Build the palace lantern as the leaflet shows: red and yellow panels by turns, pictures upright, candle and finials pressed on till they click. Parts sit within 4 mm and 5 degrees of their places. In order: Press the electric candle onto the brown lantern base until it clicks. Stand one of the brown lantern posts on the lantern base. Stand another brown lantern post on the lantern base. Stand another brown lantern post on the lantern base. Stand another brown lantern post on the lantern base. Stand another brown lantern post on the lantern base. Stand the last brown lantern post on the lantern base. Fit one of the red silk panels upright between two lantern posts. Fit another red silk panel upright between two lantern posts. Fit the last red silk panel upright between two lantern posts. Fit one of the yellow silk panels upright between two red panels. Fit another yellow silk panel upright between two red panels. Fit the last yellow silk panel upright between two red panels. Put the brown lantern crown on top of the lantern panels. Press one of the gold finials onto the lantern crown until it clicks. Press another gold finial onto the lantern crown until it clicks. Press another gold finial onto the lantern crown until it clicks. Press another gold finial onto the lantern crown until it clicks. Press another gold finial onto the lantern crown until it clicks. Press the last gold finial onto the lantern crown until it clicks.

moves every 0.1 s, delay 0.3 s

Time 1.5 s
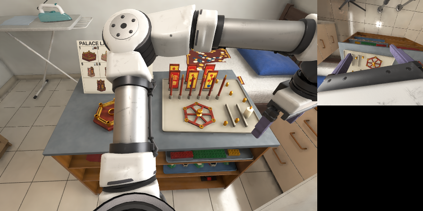C547 R577586310500600499407499462110e488534326 E477547

hold
B504499496
B514498486
B529495473
B543492460
B554489449
B560487442
B563486439
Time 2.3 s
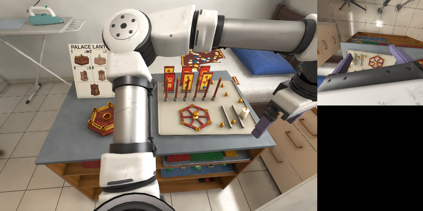C547 R577586310500600500407500462110e487534324 E477547

B563487440
B558488444
B550490452
B538492463
B524496476
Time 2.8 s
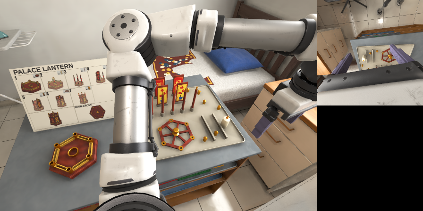C547 R577586310500600499407499462110e486534322 E477547

hold
hold
hold
hold
hold
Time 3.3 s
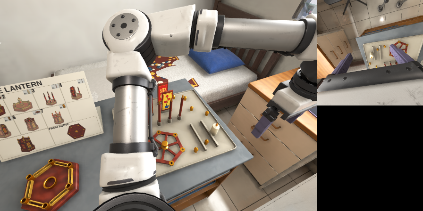C547 R577586310500600499407499462110e488534326 E477547

hold
hold
E503500
E521500
E550500
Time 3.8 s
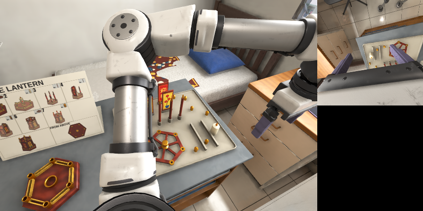C547 R577586310500600499407499462110e488534326 E477547

E576501
E586501
E571501
hold
hold
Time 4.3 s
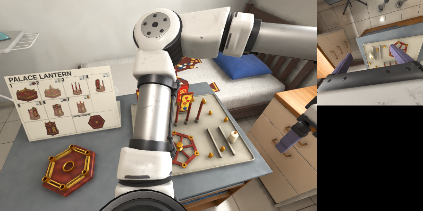C547 R591586294500600499402499481110e507534327 E489547

hold
hold
hold
hold
hold
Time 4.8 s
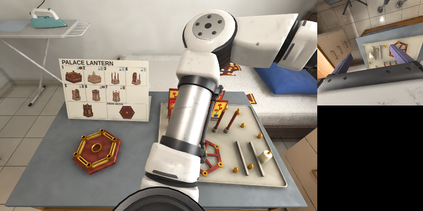C547 R601586275499600499400499501110e526534324 E500547

R502507510500497500500e501516508
R503515521500493500500e500525513
R505524530500488500500
R506526534500484500460
R505526533500482500460
R505524531500481500460
R505522528501481500460
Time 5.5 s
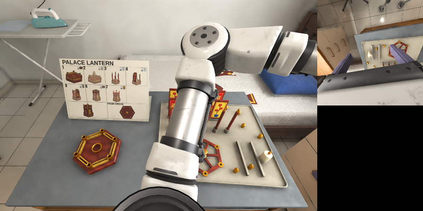C547 R602591281500600499400499492110e525541327 E500547

R505520527501481499462
R504520526500481499500
R504521526500481500500
R504521527500481500500
R505522527501481500500
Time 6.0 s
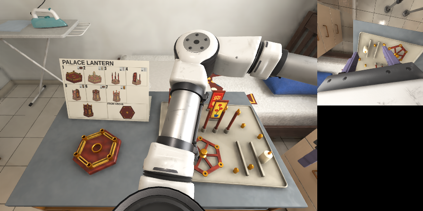C547 R605602295499600499407499463070e521545330 E500547

R505524529501481499500
R505529531500481500500
R505536533500483500500
R506541532500487500500
R504540523501492499500
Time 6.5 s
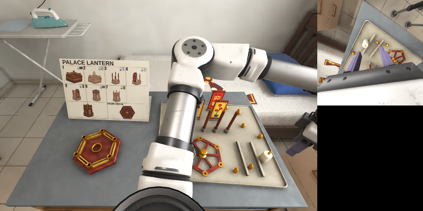C547 R608615310500600500427500432053e520550332 E500547

R502533513
R500520504
R501508501500500500500
R500502500
R500500500
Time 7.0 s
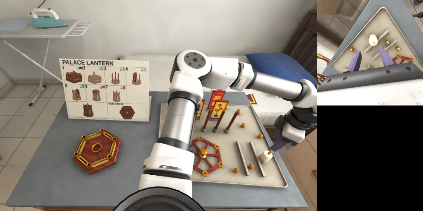C547 R610633323500600500442500419053e521559335 E500547

hold
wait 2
R500500498500497500500
R499499496500494500500
R499499495500492500500
R499500496500492500500
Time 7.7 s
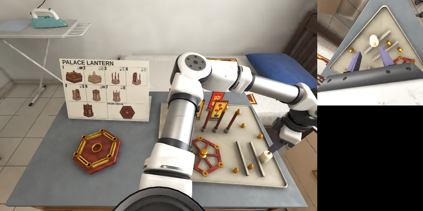C547 R610635323500600500442500419053e521560335 E500547

R500500497500492500500
R500500497500492500500
R500500497500492500500
R499501497500492500500
R499501497500491500500
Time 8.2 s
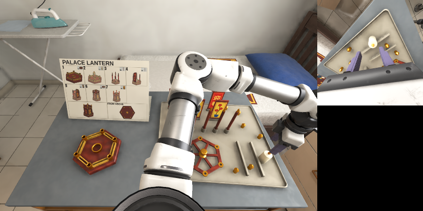C547 R610635322500600500452500412053e521560335 E500547

R500502497500491499500
R500506496500491499500
R499512496500492500500
R499526497500495500500
R500538499
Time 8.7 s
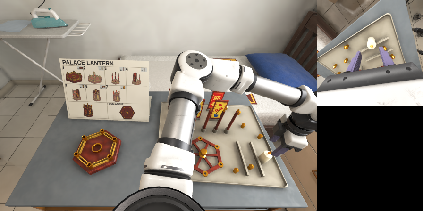C547 R609636320500600500466500406053e522559334 E500547

R500538500
R500528500
R500514500500500500500
hold
hold
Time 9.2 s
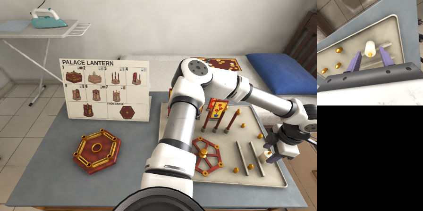C547 R609649319500600500473500404053e523565335 E500547

R500500500500500500460
R500500500500500500460
R500500500500500500460
hold
R500500500500500500460
hold
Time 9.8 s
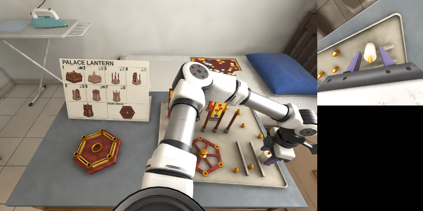C547 R609653319500600500473500404049e524567335 E500547

R500498500
R500486500
R499473500
R491463500
R480463501
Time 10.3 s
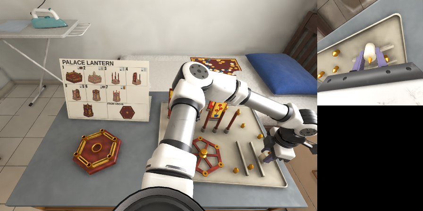C547 R609652319500600500473500404031e524567335 E500547

R464469503
R451479503
R448488503
R456495503
R474498502
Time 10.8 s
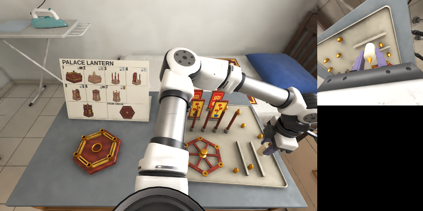C547 R599636320500600500473500404031e514558336 E500547

R490500500
hold
R500501500
hold
hold
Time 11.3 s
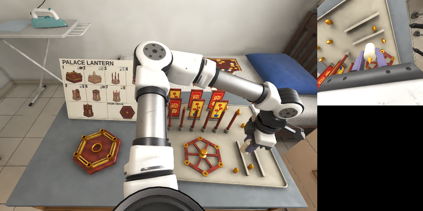C547 R584633320500600500473500404031e497553335 E500547

hold
R483500501
R464499503
R449499504
R443499504
R440500504
R439499504
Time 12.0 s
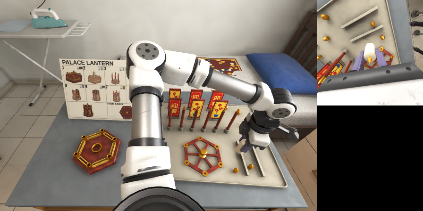C547 R577633321500600500473500404031e490553335 E500547

R439499504
R440499504500500501500
R440499504
R439499504
R439500504
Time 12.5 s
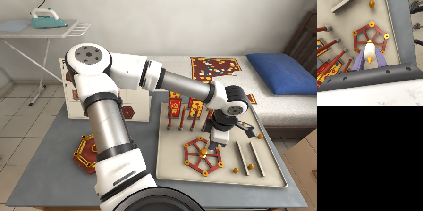C547 R551633323501600500473500404031e460550324 E500547

R439500504
R439499504
R439499504
R440499504
R440499504499500501500
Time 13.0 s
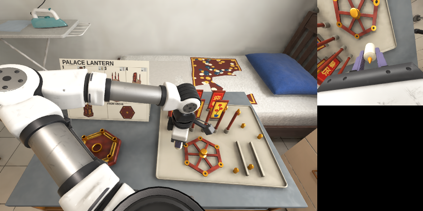C547 R518632325501600500473500404031e433550301 E500547

R440499504
R439499503
R439499503
R439499503
R440499504
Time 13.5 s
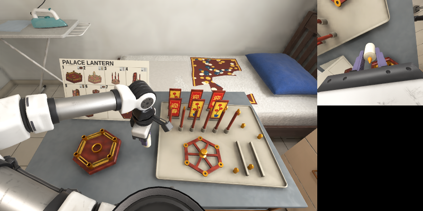C547 R487632328501600500473500404031e418551273 E500547

R440499504
R440500504
R442503503
R452511502
R465520502
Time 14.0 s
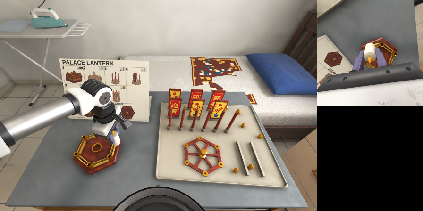C547 R457631330501600500473500404031e414553252 E500547

R481526502
R493525501500500501500
R500517500
R500507500
R500501500
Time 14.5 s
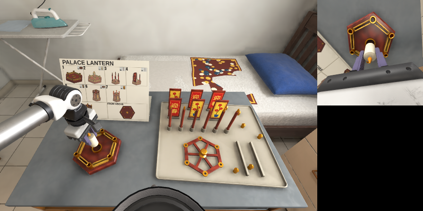C547 R435638331501600500473500404031e412559246 E500547

hold
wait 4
R502500500
R503500499
R503502499
R501504500
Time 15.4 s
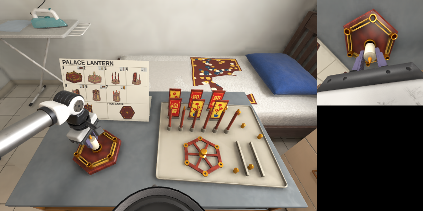C547 R435643331500600500473500404031e412561247 E500547

R500507500
R500509500
R500511500
R500511500
hold
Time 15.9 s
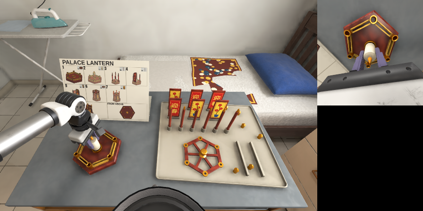C547 R436644331500600500473500404031e412562247 E500547

hold
R501503500
hold
hold
R501500500
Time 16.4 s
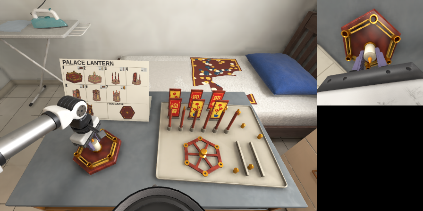C547 R436648331501600500473500404031e411564247 E500547

R501498500
hold
hold
R501498500500500500515
hold
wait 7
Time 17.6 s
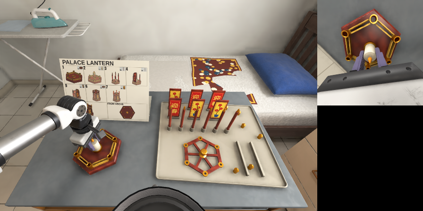C547 R436648331501600500473500404031e412564247 E500547

hold
R500493500
R500480500
R500467500
R500458500
R506456502500500500484
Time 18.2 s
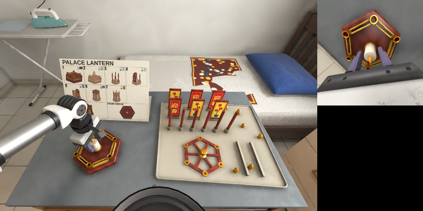C547 R436647331501600500473500404046e412563247 E500547

R517459506
R531467511500499500500
R542474516499498500500
R549481519500497500500
R552485520500497500500e502503539
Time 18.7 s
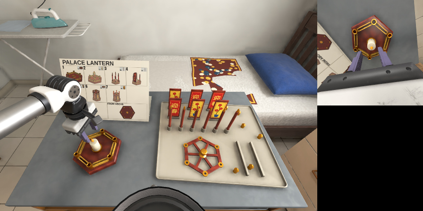C547 R439627332500600501473501404046e414553246 E500547

R552486520500496500500e504506543
R553487520500496499500
R553487520500496499500
R553487519500496499500e513503546
R552486519501496500500e516505547
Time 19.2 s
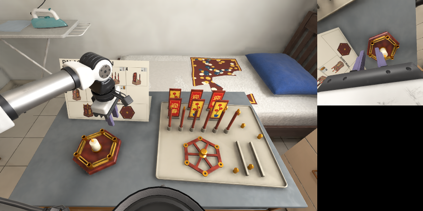C547 R460617340500600500477500403030e416549263 E500547

R552487519501496500500
R552487520500496500500
R553488519500496499500e527506548
R550493519500497499500e526512545
R545502517500498500500
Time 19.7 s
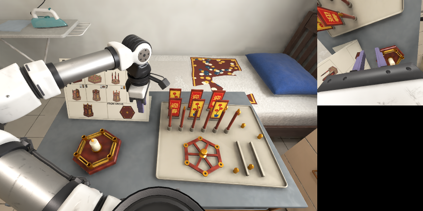C547 R489610350500600500485500401030e425548287 E500547

R534511513
R520520507501499500500
R508520503
R502513501
hold
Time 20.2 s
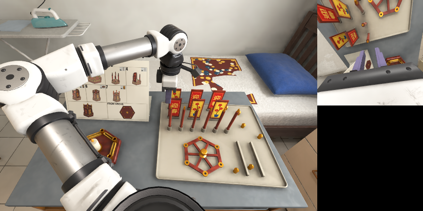C547 R512608359499600499490499401030e438550308 E500547

hold
hold
hold
hold
hold
R500510499
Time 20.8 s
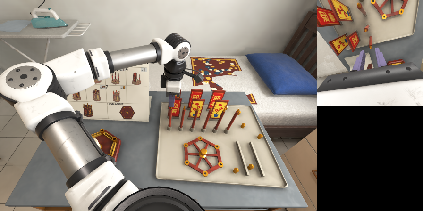C547 R515614360500600500491500400030e439552309 E500547

R500521499
R499531499
R499534500
R500533500
R500529500
R500523500
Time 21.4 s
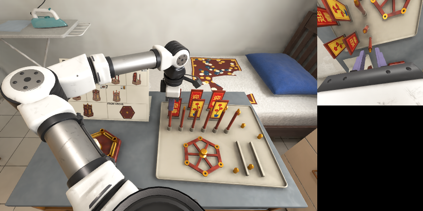C547 R515621359500600500491500400030e439555310 E500547

R500516500
R500508500
hold
hold
R500500500500500500470
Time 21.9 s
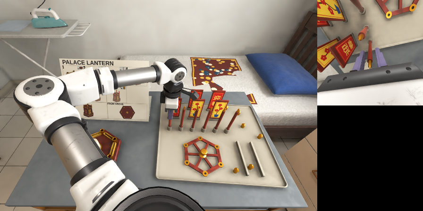C547 R515635359500600500491500400030e439562312 E500547

hold
hold
hold
hold
hold
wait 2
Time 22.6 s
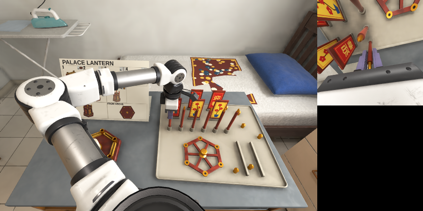C547 R515635359500600500491500400012e439562312 E500547

R500498500
R500488500
R500477500
R499467500
R496464500
R483466497
R469472494
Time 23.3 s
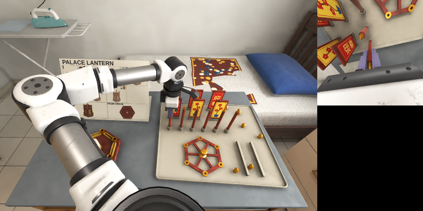C547 R515631359500600500491500400011e438560311 E500547

R454482491
R447490490
R448495490
R457497491
R475498495
